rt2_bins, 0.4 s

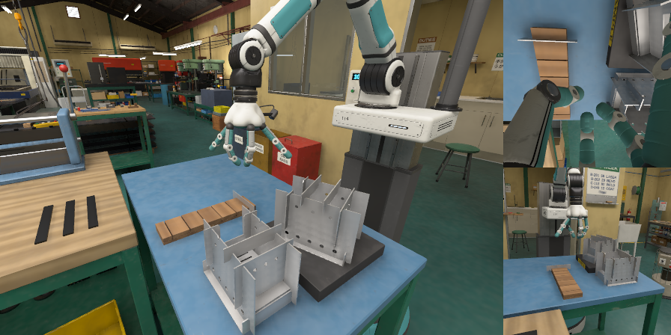R 628 -57 209, 7 6 -100, 82 57 9, 24, tips 0 -20 147, 113 -37 129, 12 16 147, -12 16 147, -112 -37 129. Base. Camera 979 422 427, -57 -73 -38, -79 62 0

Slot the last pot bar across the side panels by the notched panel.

0 99 85 98 128 127 70 215 128 128 128 128 128 128 128 128 128 128 128 128 128 128 128 128 128 128
